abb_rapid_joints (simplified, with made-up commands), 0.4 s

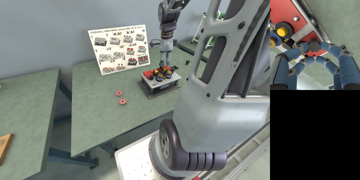R joints 24 11 114 -11 57 16, 705 -222 133, -9 -14 -99, 83 -56 1, 24, tips 19 -21 147, 18 19 147, -18 9 143, -18 -10 143. Torso joints 292. Base. Head -24 48. Camera 316 158 443, 61 -27 -74, -41 -91 0
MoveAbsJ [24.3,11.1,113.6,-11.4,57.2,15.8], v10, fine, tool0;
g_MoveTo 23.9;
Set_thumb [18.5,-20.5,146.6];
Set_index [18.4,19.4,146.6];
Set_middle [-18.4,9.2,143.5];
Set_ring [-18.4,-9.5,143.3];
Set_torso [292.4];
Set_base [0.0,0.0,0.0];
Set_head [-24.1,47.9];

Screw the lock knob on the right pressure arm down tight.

MoveAbsJ [26.2,13.3,110.6,-4.7,64.5,66.3], v80, fine, tool0;
g_MoveTo 8.7;
Set_thumb [18.5,-8.0,142.1];
Set_index [18.4,1.4,139.5];
Set_middle [-18.4,1.9,140.3];
Set_ring [-18.4,-3.9,140.7];
Set_head [-24.2,47.9];
